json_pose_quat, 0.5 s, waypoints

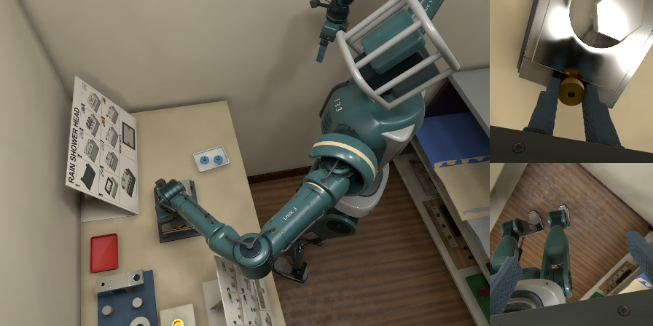R 249 -251 347, 0 0 -100, 0 -100 0, 110. L 424 451 83, 1 0 -100, -66 -75 -1, 25. Base. Camera 90 778 1195, 19 -48 -85, -89 -46 6
{"right": {"position": [0.249, -0.251, 0.347], "rotation": [0.000, 1.000, 0.000, 0.000], "gripper": 0.110}, "left": {"position": [0.424, 0.451, 0.083], "rotation": [0.002, -0.935, 0.354, -0.005], "gripper": 0.025}, "base": [0.000, 0.000, 0.000]}

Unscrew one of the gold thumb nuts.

{"left": {"rotation": [-0.004, -0.983, -0.183, -0.004], "gripper": 0.017}}
